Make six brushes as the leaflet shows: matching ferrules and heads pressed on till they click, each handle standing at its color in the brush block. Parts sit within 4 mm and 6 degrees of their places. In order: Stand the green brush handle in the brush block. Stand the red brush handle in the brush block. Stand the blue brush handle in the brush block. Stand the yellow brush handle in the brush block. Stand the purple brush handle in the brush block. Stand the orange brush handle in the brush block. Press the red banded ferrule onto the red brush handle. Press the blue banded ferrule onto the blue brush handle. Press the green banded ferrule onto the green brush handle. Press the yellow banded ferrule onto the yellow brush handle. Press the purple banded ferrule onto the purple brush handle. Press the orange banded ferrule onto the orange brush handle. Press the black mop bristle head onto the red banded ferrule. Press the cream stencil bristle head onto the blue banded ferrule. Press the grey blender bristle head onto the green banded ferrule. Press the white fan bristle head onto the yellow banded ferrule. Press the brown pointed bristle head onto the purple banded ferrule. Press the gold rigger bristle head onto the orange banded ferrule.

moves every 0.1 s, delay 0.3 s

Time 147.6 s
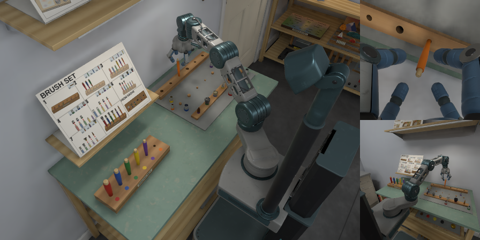C550 R499757582489597522411500454062t500459658i541500658m500541657r459500657e546694508

R499509500
R499506500
R500504500
hold
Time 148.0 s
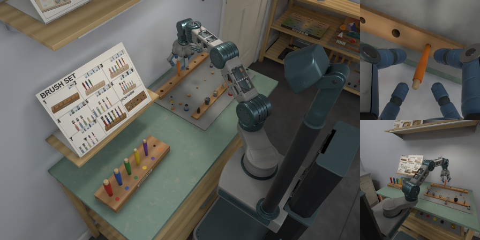C550 R499762582489597522411500454062t500459658i541500658m500541657r459500657e546695509

hold
hold
hold
Rt500512500i488500500m500489500r511500500
hold
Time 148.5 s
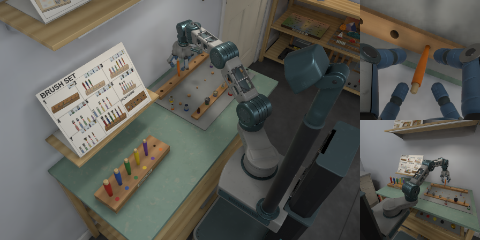C550 R499763582489597522411500454062t500459658i541500658m500541657r459500657e546695509

Rt500513500i488500500m500488500r512500500
Rt500513500i487500500m500488500r512500500
Rt500513500i488500500m500488500r512500500
Rt500513500i487500500m500488500r512500500
Rt500506500i494500500m500489500r511500500
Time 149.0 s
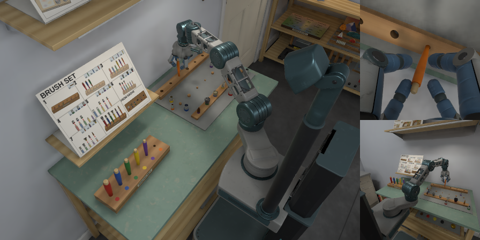C550 R499763582489597522411500454034t500474658i528500658m500528657r472500657e546695509

Rt500504500i494500500m500495500r505500500
Rt500502499i498500499m500499499r501500499
Rt500509496i489500495m500491495r508500495
Rt500514493i482500490m500482490r517500490
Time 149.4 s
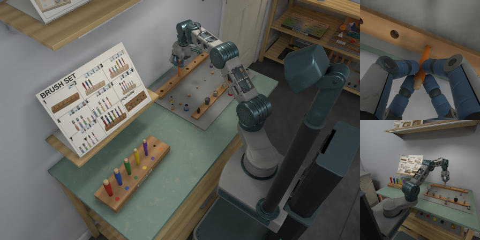C550 R499763582489597522411500454012t500485658i517500658m500517658r484500658e546695509

Rt500510494i487500492m500486492r513500493
Rt500509495i488500493
Ri489500494m500487493r511500494
Rt500510495i486500493m500485492r513500493
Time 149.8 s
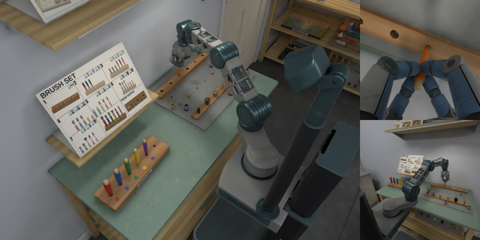C550 R499763582489597522411500454009t500487657i514500657m500516657r485500656e546695509

Rt500511494i484500492m500483491r515500492
Ri484500491r516500491
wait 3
R499498500
R499496500
R499492500
R499488500
R500484499
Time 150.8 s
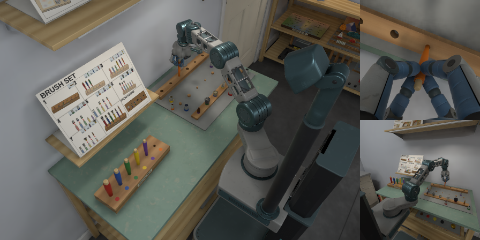C550 R498763582489597522411500454009t500488657i514500657m500516657r485500656e546695509

R501481499
R502482497m500482490
R503485495
R502488494e504497497
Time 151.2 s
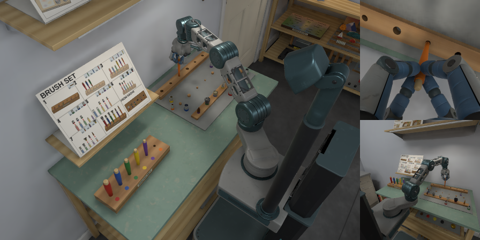C550 R498756582489597522411500454009t500488657i514500657m500516657r485500656e546694508

R502490495
R502493497
R501495498
hold
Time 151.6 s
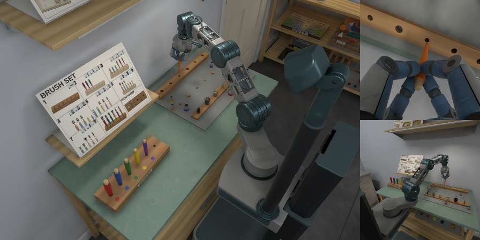C550 R499751580488597522411500454009t500488657i514500657m500516657r485500656e547692506

R500500500
hold
hold
R501499496
R502498492499500500500
